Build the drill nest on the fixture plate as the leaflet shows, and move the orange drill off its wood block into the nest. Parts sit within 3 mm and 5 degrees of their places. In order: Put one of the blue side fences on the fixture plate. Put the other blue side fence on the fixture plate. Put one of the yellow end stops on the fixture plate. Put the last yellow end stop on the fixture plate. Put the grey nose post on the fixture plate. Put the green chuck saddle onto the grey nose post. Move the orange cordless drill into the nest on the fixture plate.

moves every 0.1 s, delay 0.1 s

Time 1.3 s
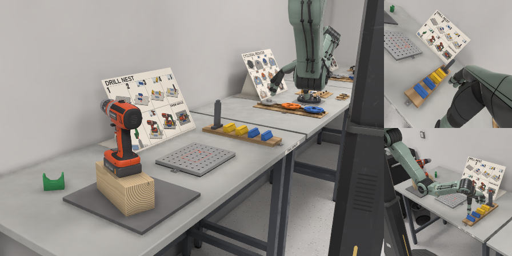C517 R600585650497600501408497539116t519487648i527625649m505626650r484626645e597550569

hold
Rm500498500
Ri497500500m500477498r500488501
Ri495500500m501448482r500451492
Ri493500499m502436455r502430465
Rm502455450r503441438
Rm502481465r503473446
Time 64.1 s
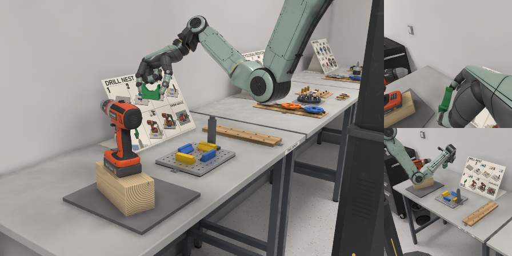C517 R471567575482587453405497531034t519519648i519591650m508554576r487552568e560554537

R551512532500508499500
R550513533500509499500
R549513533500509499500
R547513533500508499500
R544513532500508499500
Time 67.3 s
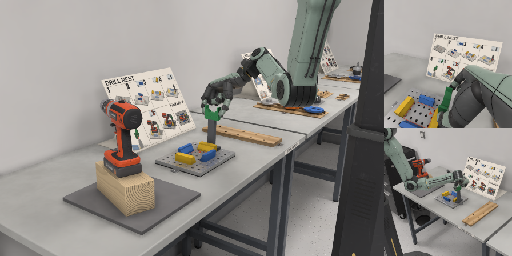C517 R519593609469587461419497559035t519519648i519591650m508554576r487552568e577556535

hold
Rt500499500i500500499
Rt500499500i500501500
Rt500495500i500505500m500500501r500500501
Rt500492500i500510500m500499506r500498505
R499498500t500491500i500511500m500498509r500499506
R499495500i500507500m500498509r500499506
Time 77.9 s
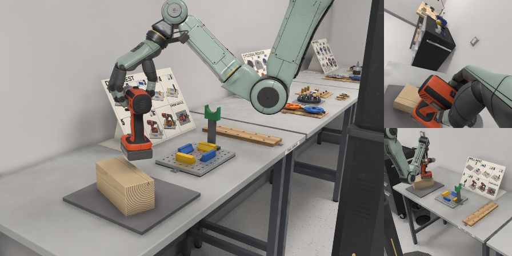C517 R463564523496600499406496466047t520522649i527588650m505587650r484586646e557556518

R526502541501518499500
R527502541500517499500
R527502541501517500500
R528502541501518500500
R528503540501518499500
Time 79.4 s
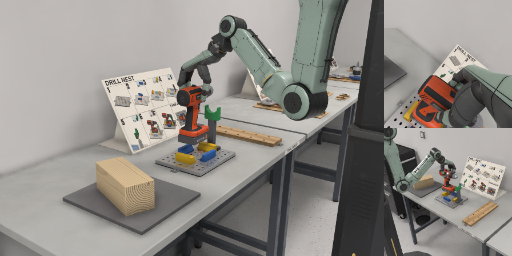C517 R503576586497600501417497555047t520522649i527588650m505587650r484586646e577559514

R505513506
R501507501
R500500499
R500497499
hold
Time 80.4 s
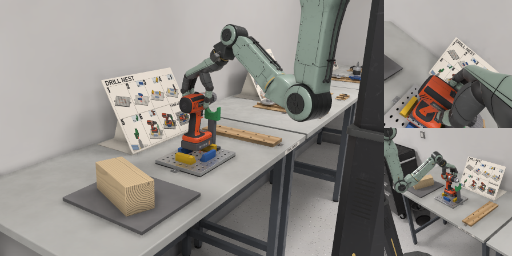C517 R504582588498600501417497556047t519522649i527588650m505587650r484587646e579559512

R500511499r501494498
R501513499
R501510500
R500507500
R500505500
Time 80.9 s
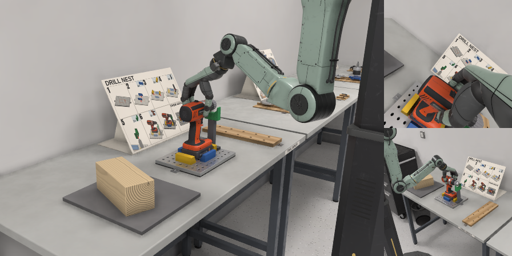C517 R504589588498600501417497556047t519522649i527588650m505587650r484586645e581559509

R500504499
R501501499
hold
hold
hold
R500501500t500518497i500489498m500495499r500498499
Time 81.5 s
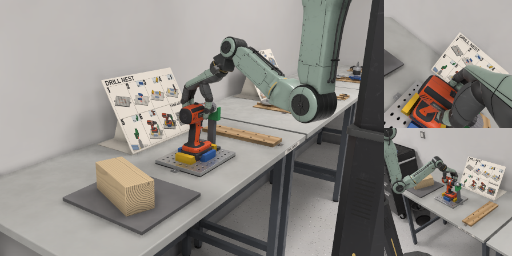C517 R504591588497600502417497556047t519522648i527588650m505587650r484587645e581559509

R500499500t500499500i500499500m500499500r500499500
Ri500501500m500501500r500501500
hold
Rt500501500i500501500m500501500r500501500
Rt500500499i500501500m500501500r500501500
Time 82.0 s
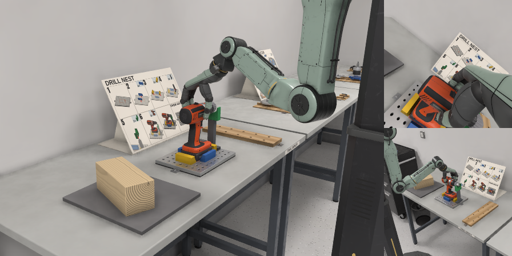C517 R504591588498600502417497556051t519520649i527590650m505589650r484588645e581559509

Rt500496500i500505500m500505500r500505500
Rt500493500i500509500m500510500r500509500
Rt500491500i500510499m500511499r500511500
Rt500492500i500510500m500510500r500511500
R500498500t500491500i500509500m500509500r500511500
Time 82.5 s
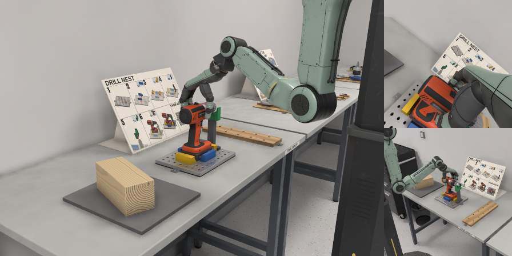C517 R504591588498600502417497556072t519511648i527602650m505601650r484600645e581559509

R500495500t500491500i500510500m500510500r500511500
R500489500i500506500m500507500
R500482500
R501472500
R501465500
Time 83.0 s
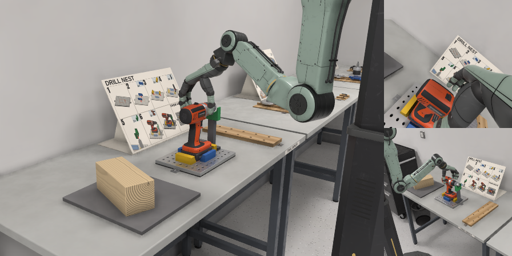C517 R504584588498600502417497556090t519502648i527611650m505611650r484611646e580559510

R500462501
R500463501
R500471500
R500481500
R500490499
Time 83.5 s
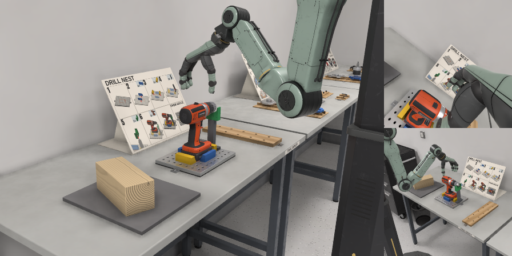C517 R505566588497600502417497556090t519502648i527611650m505611650r484611645e574559518

hold
hold
hold
hold
hold
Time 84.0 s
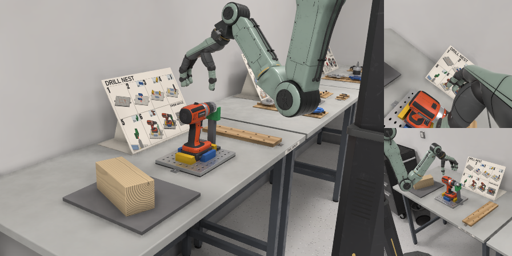C517 R505565588498600502417497556090t519502648i527611650m505611650r484611645e573559520

hold
hold
hold
hold
hold
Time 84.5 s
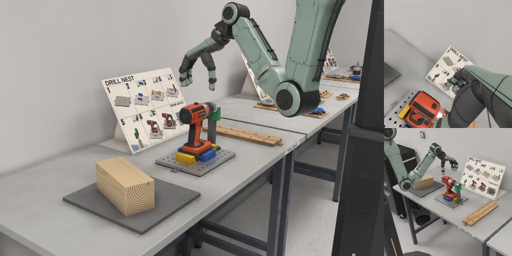C517 R505565588498600502417497556090t519502648i527611650m505611650r484611645e573559520

done
